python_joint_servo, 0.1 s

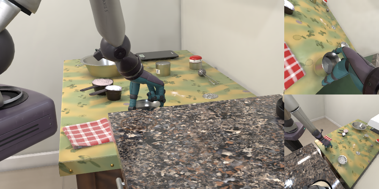R joints 30 39 20 124 20 -20 -30, 492 -71 94, 0 0 -100, 99 -16 0, 96, tips 15 -12 123, 23 106 124, 6 106 125, -10 40 66, -21 39 60. Torso joints 697. Camera -343 -652 483, 77 55 -32, 56 -82 -5
arm.servo_j([0.522, 0.674, 0.345, 2.169, 0.350, -0.342, -0.527])
arm.gripper.move(0.096)
arm.move_thumb(0.015, -0.012, 0.123)
arm.move_index(0.023, 0.106, 0.124)
arm.move_middle(0.006, 0.106, 0.125)
arm.move_ring(-0.010, 0.040, 0.066)
arm.move_little(-0.021, 0.039, 0.060)
torso.move(0.697)

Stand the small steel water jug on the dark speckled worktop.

arm.servo_j([0.520, 0.674, 0.345, 2.169, 0.351, -0.342, -0.527])
arm.gripper.move(0.083)
arm.move_thumb(0.015, 0.000, 0.124)
arm.move_index(0.023, 0.091, 0.125)
arm.move_middle(0.006, 0.094, 0.125)
arm.move_little(-0.021, 0.039, 0.061)
